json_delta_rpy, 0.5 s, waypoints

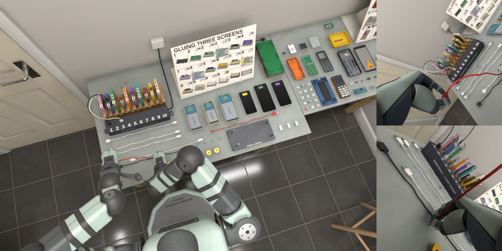R 413 22 28, 6 -10 -99, 100 0 6, 0, tips 15 35 103, 19 42 104, 5 47 106, -8 36 47. L 414 171 303, 0 14 -99, -100 0 0, 6, tips 13 -26 104, 13 -49 105, 6 -38 53, -9 -36 47. Base. Camera 230 -40 1253, 25 -9 -96, -28 -96 2

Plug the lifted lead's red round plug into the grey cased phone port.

{"right": {"position": {"x": -2.8, "y": -2.1, "z": -1.6}, "rotation": {"roll": -0.3, "pitch": -2.8, "yaw": 0.0}, "thumb": {"thumb_x": -1.5, "thumb_y": 8.5, "thumb_z": -2.9}, "index": {"index_x": -0.2, "index_y": -1.8, "index_z": -0.3}, "middle": {"middle_x": -0.5, "middle_y": -8.0, "middle_z": -3.8}, "ring": {"ring_x": 0.0, "ring_y": 0.0, "ring_z": 0.4}}, "left": {"position": {"x": 0.1, "y": 0.0, "z": 0.1}, "rotation": {"roll": 0.5, "pitch": -0.2, "yaw": 0.0}, "grip": 0.00, "thumb": {"thumb_x": 0.9, "thumb_y": -9.7, "thumb_z": -2.9}, "index": {"index_x": 1.4, "index_y": 9.1, "index_z": -2.6}, "middle": {"middle_x": 0.0, "middle_y": 0.0, "middle_z": -0.1}, "ring": {"ring_x": 0.0, "ring_y": 0.0, "ring_z": -0.1}}}
